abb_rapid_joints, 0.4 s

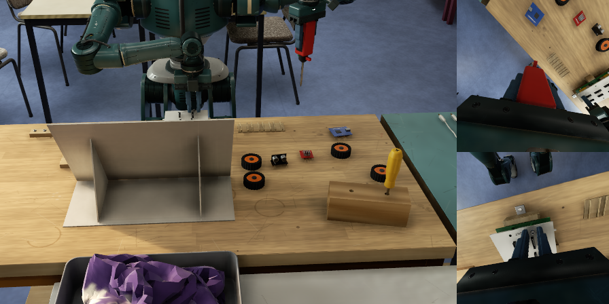R joints 76 10 -84 107 -102 97 94, 343 34 79, 0 0 -100, -2 100 0, 17. L joints 42 95 -12 128 -67 111 75, 275 377 264, 0 0 -100, 58 -81 0, 42. Torso joints 403. Base. Camera 1806 93 844, -84 3 -54, 3 100 0
T_ROB_R: MoveAbsJ [76.1,10.3,-84.4,107.1,-102.5,96.9,94.1], vmax, fine, tool0;
T_ROB_R: g_MoveTo 17.0;
T_ROB_L: MoveAbsJ [42.0,95.3,-12.4,127.6,-67.4,110.6,75.0], vmax, fine, tool0;
T_ROB_L: g_MoveTo 41.8;
Set_torso [403.1];
Set_base [0.0,0.0,0.0];

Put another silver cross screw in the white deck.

T_ROB_R: MoveAbsJ [76.6,10.5,-83.8,107.6,-101.8,97.4,94.3], vmax, fine, tool0;
T_ROB_L: MoveAbsJ [42.1,95.3,-12.2,127.6,-67.3,110.8,75.1], vmax, fine, tool0;
T_ROB_L: g_MoveTo 31.8;
Set_base [-0.1,0.1,0.0];
